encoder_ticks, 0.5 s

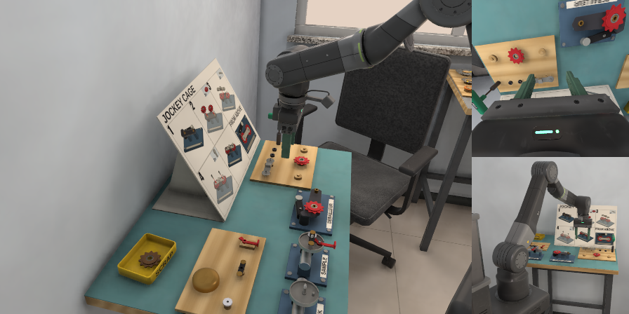R joints -7 46 69 0 65 -19, 644 3 117, 0 0 -100, -43 90 1, 64. Torso joints 424. Base. Camera 152 750 635, 57 -63 -53, -74 -68 1
1973,2570,2835,2052,2787,1829,64,424,0,0,2048

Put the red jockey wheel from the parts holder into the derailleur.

2073,2609,2800,2049,2783,1718,64,424,0,0,2048
